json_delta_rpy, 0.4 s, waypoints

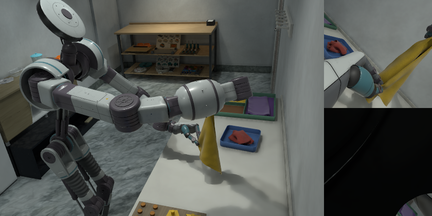R 769 -76 398, -22 34 -91, -50 77 40, 0, tips 17 49 153, 30 60 154, 5 63 154. L 712 -45 178, 54 -80 -26, -83 -56 0, 0, tips 21 -47 154, 29 -62 155, 6 -59 154. Base. Camera 842 -1306 1024, -21 87 -45, 98 20 -7

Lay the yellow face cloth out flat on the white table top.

{"right": {"position": {"x": 10.0, "y": -26.0, "z": -5.5}, "rotation": {"roll": -0.2, "pitch": -0.2, "yaw": -25.6}, "thumb": {"thumb_x": 8.6, "thumb_y": 35.0, "thumb_z": -14.8}, "index": {"index_x": -2.0, "index_y": -21.2, "index_z": -9.6}, "middle": {"middle_x": 2.0, "middle_y": -11.1, "middle_z": -4.7}}, "left": {"position": {"x": 15.4, "y": 43.6, "z": 19.9}, "rotation": {"roll": 14.2, "pitch": -1.1, "yaw": -5.9}, "thumb": {"thumb_x": 4.7, "thumb_y": -34.2, "thumb_z": -14.7}, "index": {"index_x": -1.0, "index_y": 22.0, "index_z": -9.8}, "middle": {"middle_x": 0.9, "middle_y": 8.7, "middle_z": -4.9}}, "base": {"forward": 0.1, "left": -0.1, "turn_left": 0.0}}
